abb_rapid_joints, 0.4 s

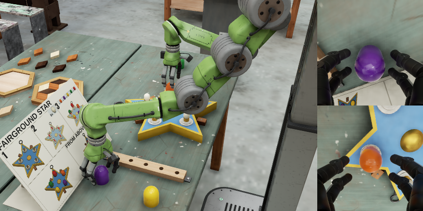R joints -9 -11 32 87 128 137 47, 442 -140 122, 0 0 -100, 0 100 0, 69, tips 18 -43 146, 18 42 146, -18 42 146, -18 -42 146. L joints 27 26 3 58 148 104 3, 519 415 36, 1 -1 -100, 46 89 0, 68, tips 19 42 147, 18 -42 147, -18 -42 147, -18 42 147. Torso joints 839. Base. Camera 29 1187 941, 28 -77 -57, -94 -34 0
T_ROB_R: MoveAbsJ [-9.0,-10.9,31.6,87.1,128.0,137.4,46.9], vmax, fine, tool0;
T_ROB_R: g_MoveTo 69.1;
T_ROB_R: Set_thumb [18.1,-42.7,145.9];
T_ROB_R: Set_index [18.4,42.4,146.3];
T_ROB_R: Set_middle [-18.4,42.4,146.3];
T_ROB_R: Set_ring [-18.4,-42.4,146.4];
T_ROB_L: MoveAbsJ [26.7,25.7,2.8,58.0,147.7,104.3,3.0], vmax, fine, tool0;
T_ROB_L: g_MoveTo 67.6;
T_ROB_L: Set_thumb [18.8,42.1,146.8];
T_ROB_L: Set_index [18.4,-41.5,147.0];
T_ROB_L: Set_middle [-18.4,-42.4,146.8];
T_ROB_L: Set_ring [-18.4,42.4,146.9];
Set_torso [838.9];
Set_base [0.0,0.0,0.0];

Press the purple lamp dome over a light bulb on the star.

T_ROB_R: MoveAbsJ [-0.5,-12.2,39.2,84.6,122.0,145.4,32.4], vmax, fine, tool0;
T_ROB_R: g_MoveTo 68.9;
T_ROB_R: Set_thumb [18.1,-42.9,145.9];
T_ROB_R: Set_index [18.4,42.8,146.2];
T_ROB_R: Set_middle [-18.4,42.8,146.2];
T_ROB_R: Set_ring [-18.4,-43.0,146.4];
T_ROB_L: g_MoveTo 67.8;
T_ROB_L: Set_thumb [18.7,42.3,146.9];
T_ROB_L: Set_index [18.4,-41.8,147.0];
T_ROB_L: Set_middle [-18.4,-42.6,146.9];
T_ROB_L: Set_ring [-18.4,42.6,147.0];
